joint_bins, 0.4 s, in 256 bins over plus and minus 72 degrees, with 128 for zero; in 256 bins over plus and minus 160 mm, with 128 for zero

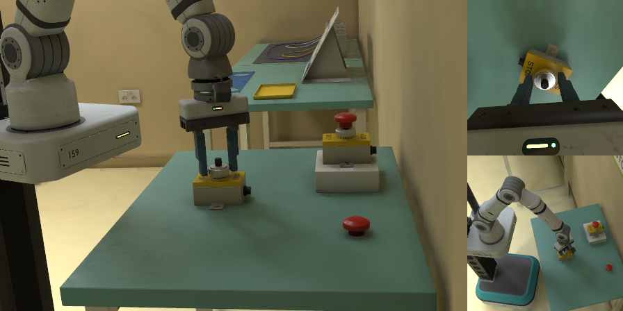R joints 6 31 117 0 31 35, 522 -53 63, 0 0 -100, -67 -75 0, 43. Torso joints 538. Camera 1097 -953 382, -50 82 -27, 86 50 -7

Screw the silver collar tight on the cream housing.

128 128 128 128 128 43 99 128
